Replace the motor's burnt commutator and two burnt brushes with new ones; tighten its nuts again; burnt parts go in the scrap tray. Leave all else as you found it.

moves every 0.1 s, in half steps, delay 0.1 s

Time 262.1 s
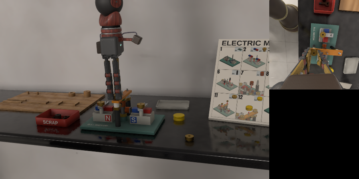C515 R482558476501600501528499596023e424412432

R498496497500622500500
R498496497501622502500
R498496497501622502500
R496496498500622500500
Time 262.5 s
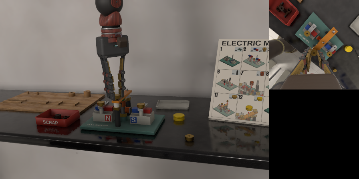C515 R482558476501600500592499538023e424412432

R497496499500622500500
R497496499500624500500
R497496499500624500500
R497496499502622499500
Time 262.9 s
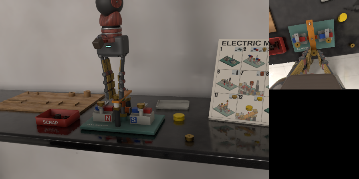C515 R482558476501600500587499451023e424412432

R497496499502622499500
R499496498502622499500
R499496498503622501500
R499496498503624501500
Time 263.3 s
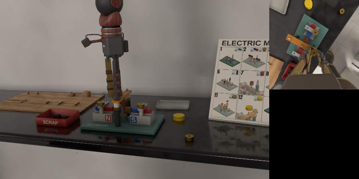C515 R482558476501600500517500401023e424412432

R499496498502624499500
R499496498500622500500
R499496498500622500500
R499496498502622499500
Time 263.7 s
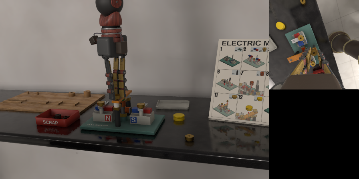C515 R482558476500600500433500426023e424412432

R499496498502622499500
R499496498500622500500
R499496498500624500500
R499496498500624500500
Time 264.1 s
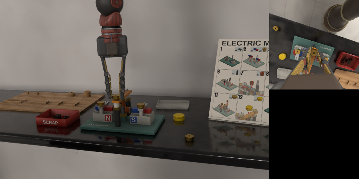C515 R482558476500600501400500506023e424412432

R499496498500596500500
R499496498500548500500
hold
hold
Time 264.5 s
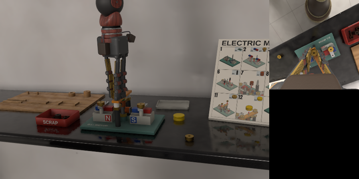C515 R482558476500600501425500566023e424412432

R498496497499492498515
R498496497499478498510
R498496497500442500500
R498496497500410500500
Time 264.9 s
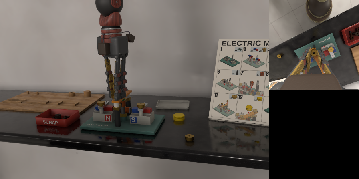C515 R482558476501600500421501561024e424412432

R498496497500392500500
R496496498500388500500
R497496499500386500500
R497498499500386500500
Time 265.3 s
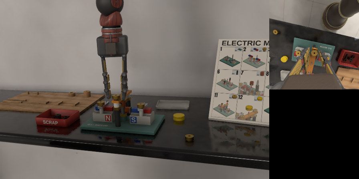C515 R482558476501600500400501493033e424412432

R499498498500388500500
R498496497500388500500
R498496497500388500500
R496496498500386500500
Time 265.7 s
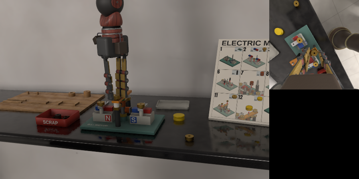C515 R482558476501600500438501422034e424412432

R496496498500386500500
R499496498500388500500
R499496498500388500500
R499496498500386500500
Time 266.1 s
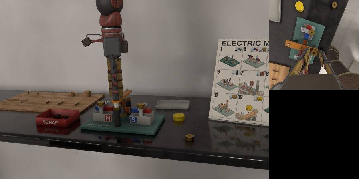C515 R482558476501600500516500401034e424412432

R498496497500386500500
R496496498500388500500
R496496498500388500500
R497496499502386499500
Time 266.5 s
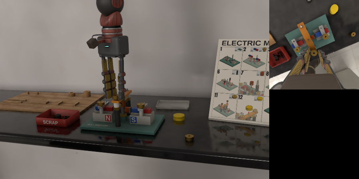C515 R482558476500600500583500445034e424412432

R499496498502386499500
R498496497499388498500
R498496497499388498500
R497498499500388500500
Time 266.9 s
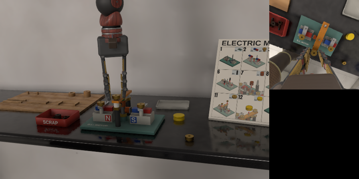C515 R482558476501600500597499524034e424412432

R499498498500386500500
R499496498500386500500
R498496497500388500500
R496496498500388500500
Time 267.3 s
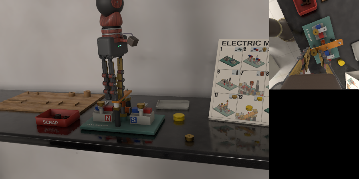C515 R482558476501600500547500588034e424412432

R496496498502386499500
R497496499502394499500
R498496497500434500500
R499496498500474500500
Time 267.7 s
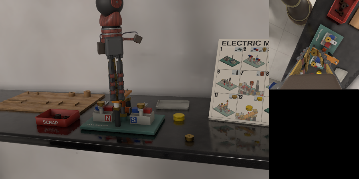C515 R482558476501600501469499595034e424412432

R499496498
hold
hold
hold
R496496498500502500486
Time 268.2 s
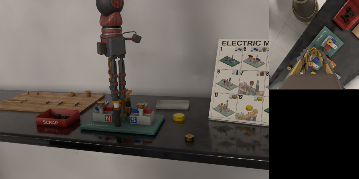C515 R482558476501600501458500591034e424412432

R496496498500506500500
R499496498500510500500
R499496498500520500500
R499496498500554500500
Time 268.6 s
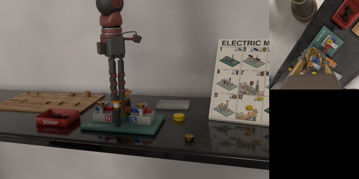C515 R482558476500600501463500593025e424412432

R498496497500588500500
R498496497500606500500
R498496497500610500494
R498496497500612500500
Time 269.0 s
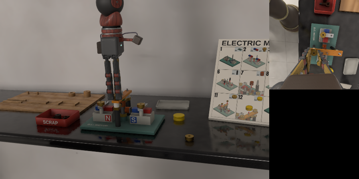C515 R482558476500600501526499597024e424412432

R498496497500614500500
R498496497500614500500
R498496497500614500500
R496496498500614500500
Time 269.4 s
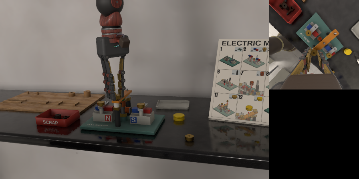C515 R482558476501600501589499546023e424412432

R496496498500614500500
R496496498500612500500
R497496499500612500500
R497496499500614500500
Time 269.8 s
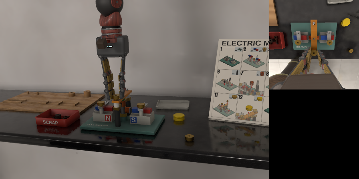C515 R482558476501600500594499466023e424412432

R497496499500614500500
R497496499502614499500
R497496499502614499500
R497496499502614499500
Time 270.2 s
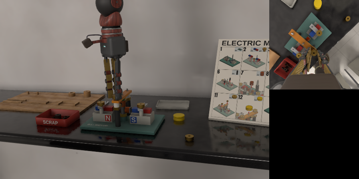C515 R482558476501600500538500407023e424412432

R499496498503612501500
R499496498503612501500
R500496500502614499500
R500496500500614500500
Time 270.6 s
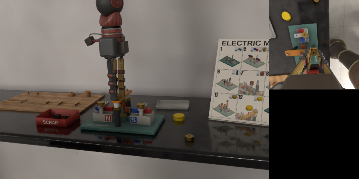C515 R482558476500600500457500410023e424412432

R500496500502614499500
R500496500502614499500
R500496500502614499500
R499496498502614499500
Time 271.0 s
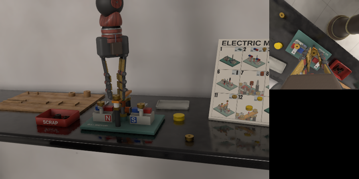C515 R482558476500600500404500471023e424412432

R499496498502612499500
R499496498500612500500
R501496497500606500500
R501496497500568500500
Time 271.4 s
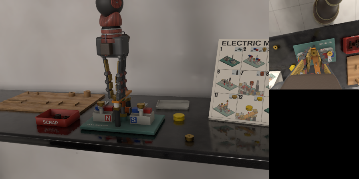C515 R482558476500600500414500550023e424412432

hold
R499496498500504500500
hold
hold
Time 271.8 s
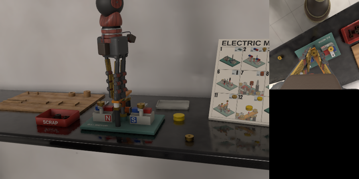C515 R482558476500600500426500567023e424412432

R501496497501492497514
R501496497501478497510
R501496497500444500500
R501496497500408500500
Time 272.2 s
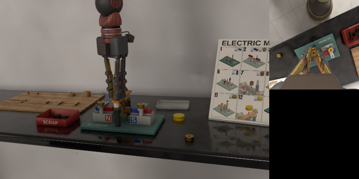C515 R482558476501600501419500558024e424412432

R498496497500388500500
R495496496499382498500
R495496499499380498500
R496496498500380500500
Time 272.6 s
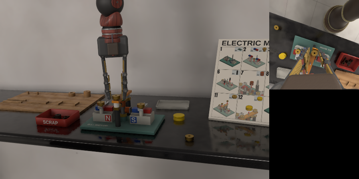C515 R482558476501600500402501481033e424412432

R499498498500380500500
R499498498500380500500
R496496498500380500500
R496496498500380500500
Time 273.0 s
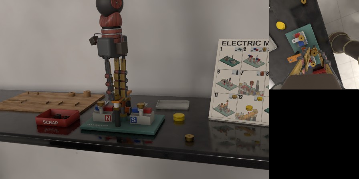C515 R482558476501600500452501412033e424412432

R498496497500380500500
R499496498500382500500
R499496498500382500500
R499496498499380498500
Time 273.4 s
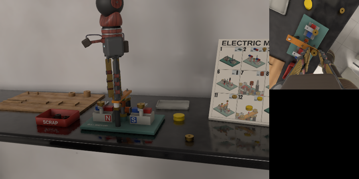C515 R482558476500600501536500407033e424412432

R498496497499380498500
R496496498500380500500
R496496498500380500500
R499496498500380500500
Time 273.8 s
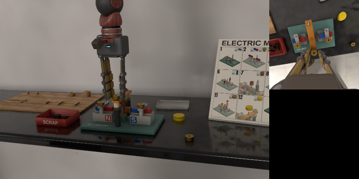C515 R482558476501600500595500469033e424412432

R499496498500380500500
R499498498500380500500
R496498498500380500500
R496496498499380498500
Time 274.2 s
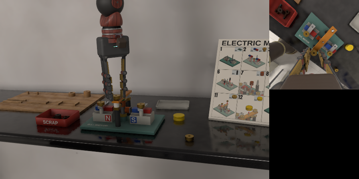C515 R482558476500600500585500553033e424412432

R496496498501380497500
R499496498502390499500
R499496498500430500500
hold
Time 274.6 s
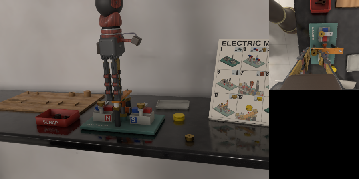C515 R482558476501600501519499598033e424412432

R496496498500496500500
R496496498
hold
R499496498500500500467
hold
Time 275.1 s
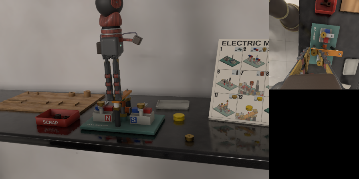C515 R482558476501600500514499599033e424412432

hold
hold
hold
hold
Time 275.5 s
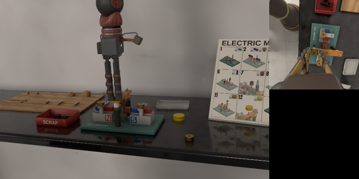C515 R482558476501600500514500599028e424412433

hold
hold
hold
hold
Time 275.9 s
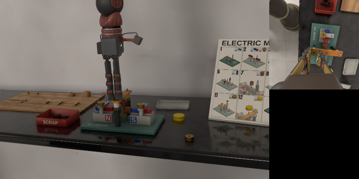C515 R482558476501600500514500599023e424412432

R496496498500508500500
R496496498500546500500
R496496498500588500500
R496496498500610500500
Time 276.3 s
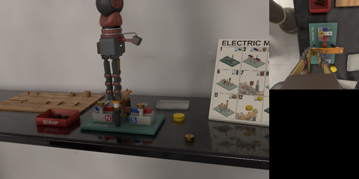C515 R482558476501600500536499593023e424412432

R496496498500614500500
R496496498500614500500
R497496499502614499500
R497496499502614499500
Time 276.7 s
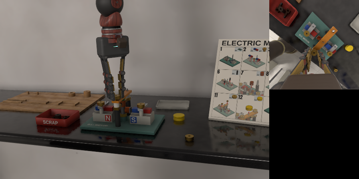C515 R482558476501600500593499536023e424412433

R497496499502614499500
R497496499502612499500
R497496499502612499500
R497496499502614499500
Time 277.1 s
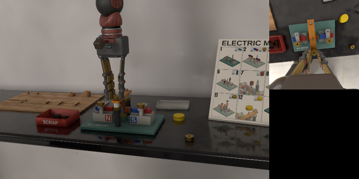C515 R482558476501600500590499456023e424412433

R500496500502612499500
R500496500502594499500
R500496500502574499500
R500496500500566500500
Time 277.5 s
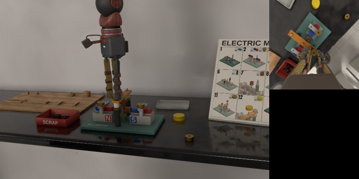C515 R482558476501600500537500407023e424412433

R500496500500564500500
R500496500502564499500
R500496500502562499500
R499496498502548499500
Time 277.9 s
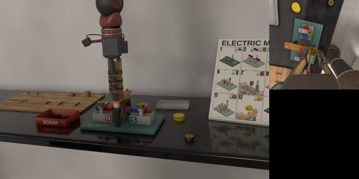C515 R482558476500600500492500400023e424413433

R501496497500532500500
R501496497500524500500
R498496497500496500500
hold
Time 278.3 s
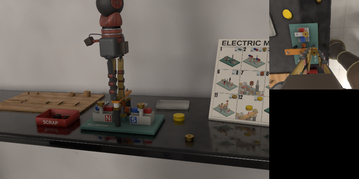C515 R482558476500600500471500404023e424413433

hold
hold
hold
R498496497500536500500
R498496497499574498500
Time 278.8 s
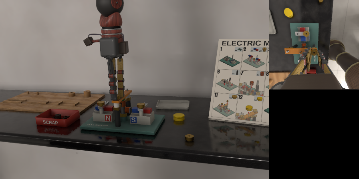C515 R482558476500600500474500403023e424412432

R498496497499596498500
R498496497500600500500
R498496497500600500500
R498496497500594500500
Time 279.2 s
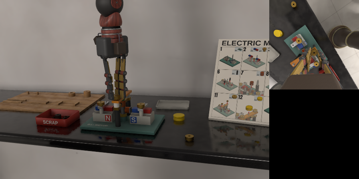C515 R482558476500600500420500440024e424412432

R496496498500560500500
R496496498500524500500
hold
hold
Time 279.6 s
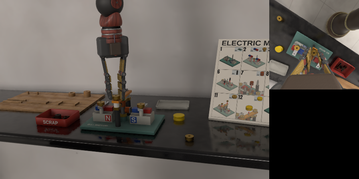C515 R482558476500600500404500471023e424412432

R498496497500502500514
R498496497500502500512
hold
hold
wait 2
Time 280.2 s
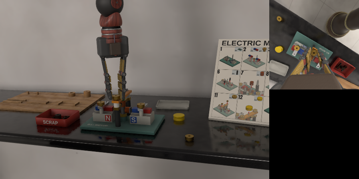C515 R482558476500600500404500471026e424412432

hold
hold
R497492499
R496474498
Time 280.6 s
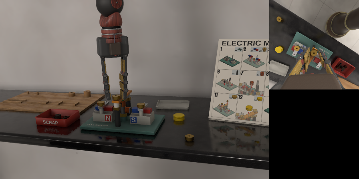C515 R482558476500600500404500472035e424412432

R500454496500494500500
R513434490500468500500
R529428483500440500500
R562442471500420500500
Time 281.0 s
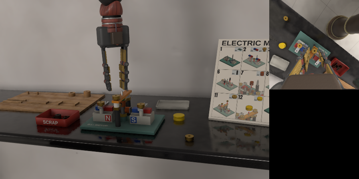C515 R484548475501600500410501457035e422408430

R584466458498410501500
R599486451498406501500
R603496451500404500500
R601502450500404500500
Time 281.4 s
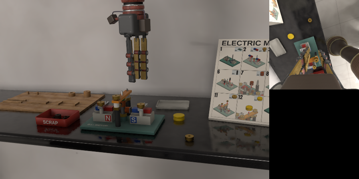C515 R502542467500600500455500411035e428409425

R596506451501404497500
R588526456501406497500
R575550461501408497500
R561572469501410497500
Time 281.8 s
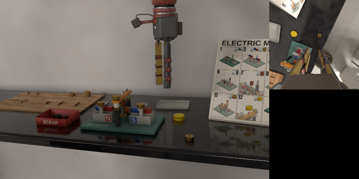C515 R522546457499600500522500403035e440418422

R548584474501412497500
R538590478501414497500
R533588481502416496500
R524578486502426496500
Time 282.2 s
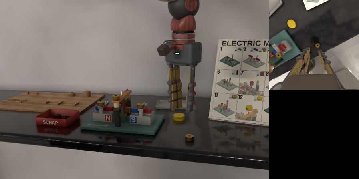C515 R533564452499600501576501435035e452433421

R516564488500440496500
R508544493500458496500
R501526497501474497500
R497510499502488499500
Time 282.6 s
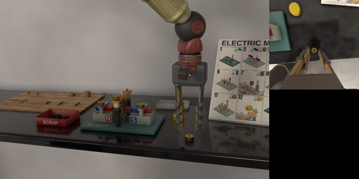C515 R537577451500600501595500469035e457444421

hold
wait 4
R496496498
hold
hold
